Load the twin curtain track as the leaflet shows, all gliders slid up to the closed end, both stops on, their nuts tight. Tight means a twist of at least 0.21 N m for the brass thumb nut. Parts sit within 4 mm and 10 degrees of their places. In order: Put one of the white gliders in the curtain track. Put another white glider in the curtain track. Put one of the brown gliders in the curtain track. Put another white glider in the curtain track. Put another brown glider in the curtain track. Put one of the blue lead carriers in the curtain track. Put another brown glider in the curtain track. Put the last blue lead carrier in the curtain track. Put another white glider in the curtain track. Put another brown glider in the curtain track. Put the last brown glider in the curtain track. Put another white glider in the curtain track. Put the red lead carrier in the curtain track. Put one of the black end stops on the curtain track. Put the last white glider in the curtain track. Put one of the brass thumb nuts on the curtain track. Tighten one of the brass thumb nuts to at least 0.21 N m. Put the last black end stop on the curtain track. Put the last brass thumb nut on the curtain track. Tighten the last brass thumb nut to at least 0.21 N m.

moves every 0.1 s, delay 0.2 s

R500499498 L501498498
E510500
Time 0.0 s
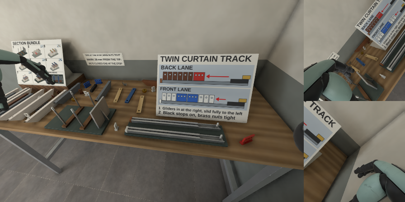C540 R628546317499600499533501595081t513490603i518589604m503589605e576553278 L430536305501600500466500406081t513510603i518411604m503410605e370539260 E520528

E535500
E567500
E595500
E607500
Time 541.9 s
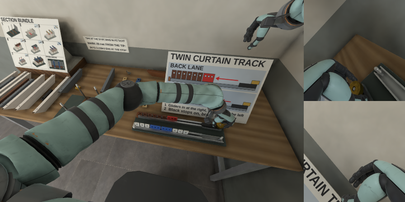C552 R584553354501598520510480598026t513520605i518558606m504559605e620528261 L574627311500600495402501518017t513480605i512438606m506463562e480568308 E512546

Lt500495500
Lt500495500
Lt500499500i501502500
Lt500496498i501506499m500500499
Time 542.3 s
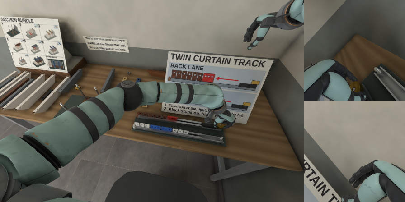C552 R585553354501598520510480598026t513520605i518558606m504559605e620528261 L574627311500600495402501518012t513475605i512438606m506463562e480568308 E512546

Lt500495498i501507499m500500497
hold
Lt500495499i500507499m500500497
Lm500500497
hold
Li501506499m500500497
hold
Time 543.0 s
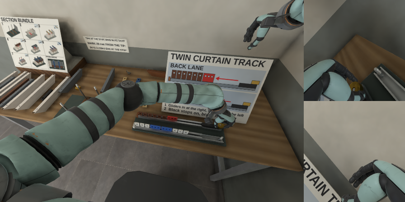C552 R584553354501598520510480598026t513520605i518558606m504559605e620528261 L574627311500600495402501518010t513474604i512440605m506463557e480568308 E512546

Lt500494499i501507499
hold
Lt500494498m500500499
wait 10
L498498500500502500500
L498498499500506500500
L498498499500509500500
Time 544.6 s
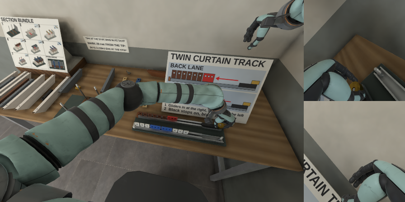C552 R584553354501598520510480598026t513520605i518558606m504559605e620528261 L574627311500600495402501518010t513473604i513440606m506463555e480568308 E512546

L498498500500508500500t500496499i501506499
Lt499495499
Lt499494498i501507498
Lt499493498i500508498m500499499
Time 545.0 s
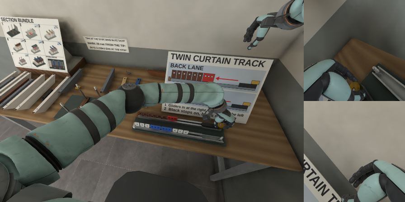C552 R584553354501598520510480598026t513520605i518558606m504559605e620528261 L574627311499600495404501528009t514473604i513440606m506463555e482570307 E512546

Lt499492497i500509498
Lt499496499i500504499m500500499e501505497
L499498500t500501500i500499500m500501501
hold
Lt500502500i500498500
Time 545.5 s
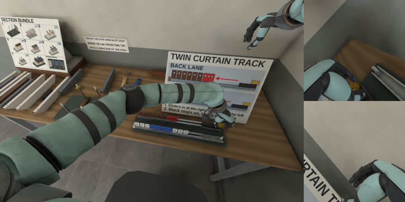C552 R585553355501598520510480598026t513520605i518558606m504559605e620528261 L574627311499600495404501529008t514473604i513441605m506462554e482571306 E512546

Lt499502500i500498500
Lt499503500i500497500
Lt499505500i500495500
Lt500504500
Lt500505500i500499500m500500502
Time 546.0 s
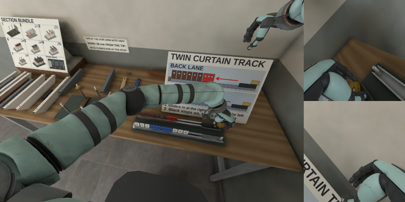C552 R585553354501598520510480598026t513520605i518558606m504559605e620528261 L574627311499600495404501529014t514477604i513437605m506463555e482571306 E512546

Lt500505500i500502500m500500504
Lt499504500i500503500m500500505
Lm500500505
hold
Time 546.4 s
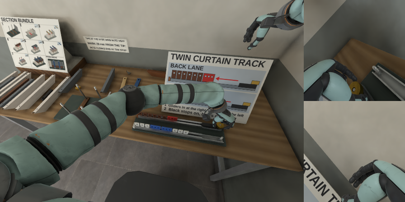C552 R585553354501598520510480598026t513520605i518558606m504559605e620528261 L574627311499600495404501529020t514482604i513437605m506464559e482571306 E512546

hold
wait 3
L499496499t500507500i500494500m500500501
L499494500t500512500i500488500
L500492501t500517500i500484500
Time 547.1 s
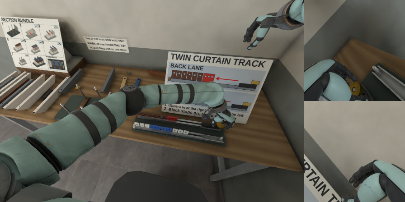C552 R585553354501598520510480598026t513520605i518558606m504559605e620528261 L574627311499600495404501529020t513483604i513437605m506463562e482571306 E512546

L500490501500499500500t500518500i500483500
L500492500501494500500t500516499i500485499
L499495500501487500500t500511499i500490498
L499496499501484500500
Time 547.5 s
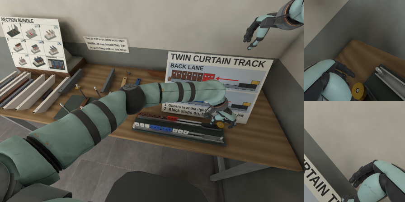C552 R585553354501598520510480598026t513520605i518558606m504559605e620528261 L574624311499600495404501528045t513500605i513420606m506463563e482569306 E512546

L499496499501483500500
L499497499500483500500
L499498499500484500500
L499498499501484500500
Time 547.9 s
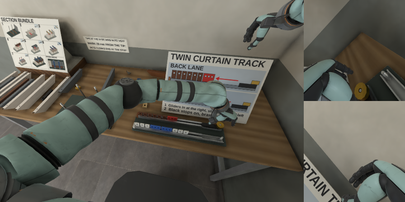C552 R585553354501598520510480598026t513520605i518558606m504559605e620528261 L575623312500600497400500506060t513510603i513412604m506463563e480566309 E512546

L499497499501483500500
L499497499501483500500e505489500
L499497499501483500500
L499497499500483500500
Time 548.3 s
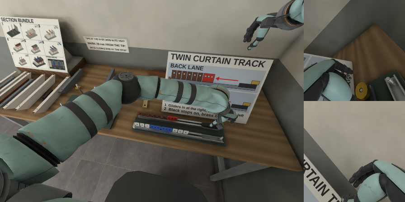C552 R585553354501598520510480598026t513520605i518558606m504559605e620528261 L575622312500600497402500481060t513511603i513412604m506463563e480562310 E512546

L500497499500483500500
L500498499501483500500
L499498499501483501500
L499497500501483501500
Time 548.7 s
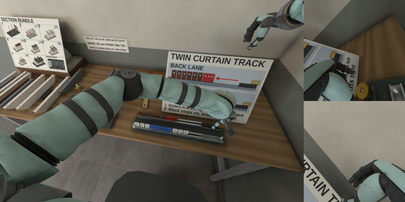C552 R585553354501598520510480598026t513520605i518558606m504559605e620528261 L576622312501600498412500453060t513511603i513412604m506463563e483558309 E512546

L499497499501483500500
L499498499501486500500
L499498499501491500500
L499498499500495500500
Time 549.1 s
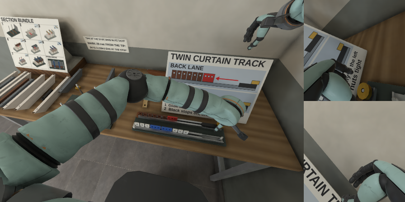C552 R584553354501598520510480598026t513520605i518558606m504559605e620528261 L576622312500600500426500433060t513511603i513412604m506463563e486557307 E512546

hold
hold
hold
Li501499500m499500503
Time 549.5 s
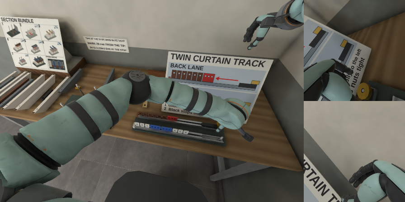C552 R584553354501598520510480598026t513520605i518558606m504559605e620528261 L576622312500600500431500428060t513511603i513412604m506463563e487557306 E512546

Li502499500m499499517
Li504499500m498481535
Li504500500m498454538
Lm499454525
Lm500466508
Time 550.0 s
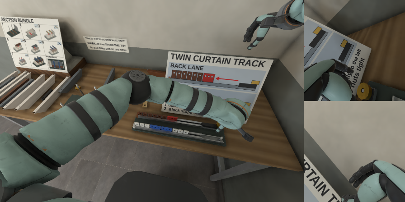C552 R584553354501598520510480598026t513520605i518558606m504559605e620528261 L576622312500600500431500428064t513510603i516411604m504456590e487557306 E512546

Lm500483500
Lm500492499
hold
hold
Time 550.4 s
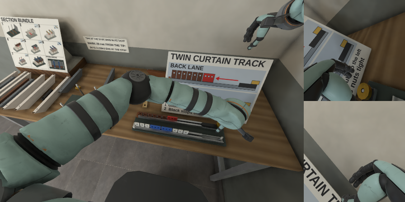C552 R584553354501598520510480598026t513520605i518558606m504559605e620528261 L576622312500600500431500428081t513511603i518411604m503412606e487557306 E512546

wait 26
Lt500490501i500510501m500506500
L498500499t500485501i500516501m500511500
L498502499t500485501i500515501m500512500
L499504499t500488500i500513500m500512500
L499504499t500495500i500506500m500512500
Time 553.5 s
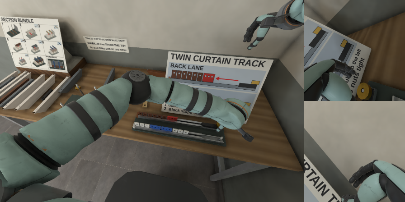C552 R584553354501598520510480598026t513520605i518558606m504559605e620528261 L576622312500600500431500428066t513500605i518423605m503418605e487558306 E512546

L499504499t500494500i500505500m500510500
L499504499m500505500
L499503499t500497500m500499500
L499502499t500494500i500505500m500501500
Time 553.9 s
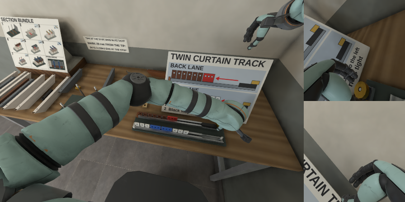C552 R584553354501598520510480598026t513520605i518558606m504559605e620528261 L576625312500600500431500428046t513491605i518432605m503432605e488560305 E512546

L499502499t500501500i500501500m500501500
L499502499t500497500i500502500m500503500
Lt500501500i500498500m500501500
hold
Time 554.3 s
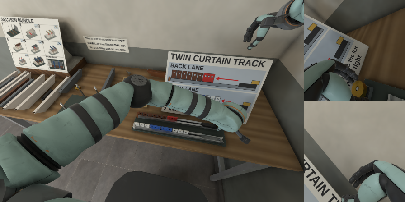C552 R584553354501598520510480598026t513520605i518558606m504559605e620528261 L576626312500600500431500428040t513487605i518436605m503432605e488560305 E512546

hold
L499498501
L498498502t500497500i500503500m500503500
Lt500495500i500505500m500505500
Li500505500m500505500
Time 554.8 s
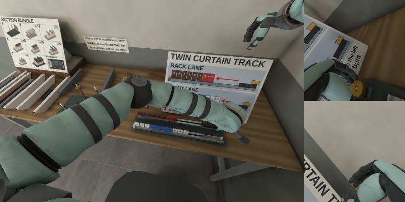C552 R584553354501598520510480598026t513520605i518558606m504559605e620528261 L576627312500600500431500428042t513488605i518434605m503433605e488561305 E512546

Lt500495500i500505500m500505500
Lt500495500i500505500m500505500
Li500505500m500505500
Lt499500500i500505500m500505500
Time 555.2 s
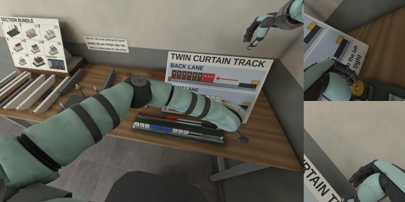C552 R584553354501598520510480598026t513520605i518558606m504559605e620528261 L576627313500600500431500428030t513482605i518440605m503439605e488561305 E512546

Li500501500m500505500
Lt500492498i500505499m500502499
Lt502479494i499512496m500505497
Lt502474492i499515495m500506497
hold
